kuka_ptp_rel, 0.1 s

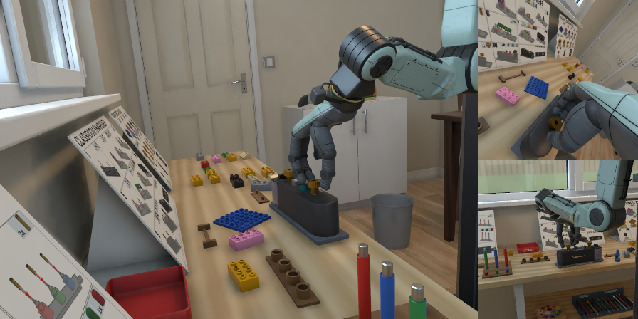R joints -10 4 100 -38 -107 88, 504 -48 115, 0 0 -100, 2 -100 0, 38, tips 20 28 149, 31 85 150, 8 84 150, -13 49 80. Torso joints 705. Base. Camera 955 542 325, -42 -88 -21, -89 45 -9

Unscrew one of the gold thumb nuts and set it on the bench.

PTP_REL {A1 0.03, A2 0.03, A3 -0.16, A4 0.03, A5 0.12, A6 0.07}
GRIP(38.3)
